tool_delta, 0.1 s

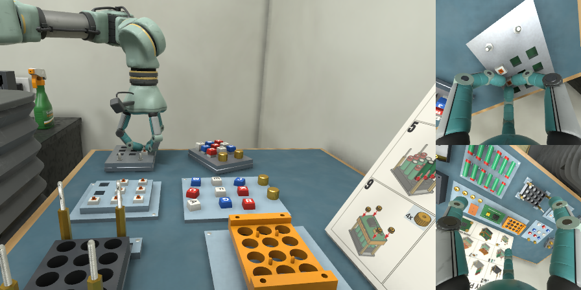R -57 -51 129, 0 100 0, -15 0 99, 142, tips 0 -82 147, 71 41 147, -71 41 147. L -157 205 629, 0 100 0, -99 0 -15, 13, tips 0 14 133, 12 -7 131, -13 -7 132. Camera 1025, 1 28 96, 100 -4 0

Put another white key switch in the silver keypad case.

R500500500 L499500497500500500498t500501500i500500500m500500500
